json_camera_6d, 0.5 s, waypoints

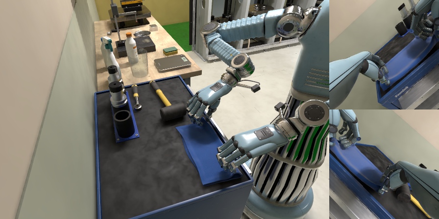R 151 39 792, -1 80 60, -88 28 -38, 22, tips 16 70 128, 25 109 127, 6 109 127, -11 109 123, -27 112 106. L 214 158 634, -2 78 62, 99 -8 13, 22, tips 16 -70 129, 25 -108 127, 6 -108 127, -11 -109 123, -27 -112 106. Camera 579, -7 -77 -63
{"right": {"position": [0.151, 0.039, 0.792], "rotation": [0.468, 0.534, -0.704, -0.884, 0.277, -0.377], "gripper": 0.022, "thumb": [0.016, 0.070, 0.128], "index": [0.025, 0.109, 0.127], "middle": [0.006, 0.109, 0.127], "ring": [-0.011, 0.109, 0.123], "little": [-0.027, 0.112, 0.106]}, "left": {"position": [0.214, 0.158, 0.634], "rotation": [-0.156, -0.615, 0.773, 0.988, -0.082, 0.134], "gripper": 0.022, "thumb": [0.016, -0.070, 0.129], "index": [0.025, -0.108, 0.127], "middle": [0.006, -0.108, 0.127], "ring": [-0.011, -0.109, 0.123], "little": [-0.027, -0.112, 0.106]}}

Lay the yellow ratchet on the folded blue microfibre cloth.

{"right": {"position": [0.149, 0.011, 0.769], "rotation": [0.468, 0.535, -0.704, -0.884, 0.278, -0.376], "gripper": 0.023, "thumb": [0.016, 0.070, 0.128], "index": [0.025, 0.109, 0.127], "middle": [0.007, 0.108, 0.127], "ring": [-0.011, 0.109, 0.123], "little": [-0.028, 0.111, 0.107]}, "left": {"position": [0.210, 0.121, 0.603], "rotation": [-0.155, -0.614, 0.774, 0.988, -0.079, 0.135], "gripper": 0.022, "thumb": [0.016, -0.070, 0.129], "index": [0.024, -0.108, 0.127], "middle": [0.006, -0.109, 0.127], "ring": [-0.011, -0.109, 0.123], "little": [-0.027, -0.112, 0.106]}}
